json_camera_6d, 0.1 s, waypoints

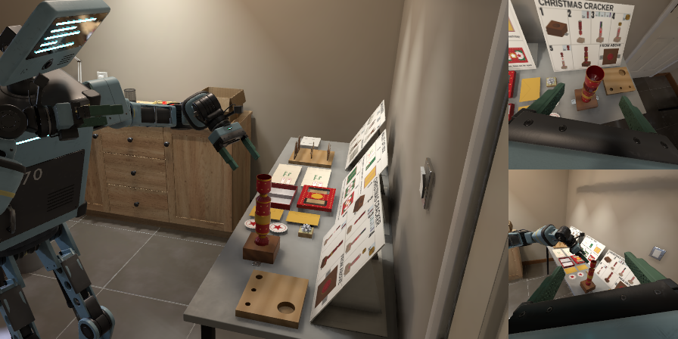R -335 -124 976, 79 -15 59, 58 -11 -81, 110. L -28 -27 1296, 58 80 -13, -59 30 -75, 100. Camera 1561, 2 -92 -39
{"right": {"position": [-0.335, -0.124, 0.976], "rotation": [-0.191, -0.982, 0.001, 0.577, -0.113, -0.809], "gripper": 0.110}, "left": {"position": [-0.028, -0.027, 1.296], "rotation": [0.568, -0.515, -0.642, -0.586, 0.295, -0.755], "gripper": 0.100}}

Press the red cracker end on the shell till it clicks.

{"right": {"position": [-0.335, -0.124, 0.976], "rotation": [-0.190, -0.982, 0.000, 0.577, -0.112, -0.809], "gripper": 0.110}, "left": {"position": [-0.030, -0.030, 1.297], "rotation": [0.567, -0.508, -0.648, -0.585, 0.304, -0.751], "gripper": 0.100}}
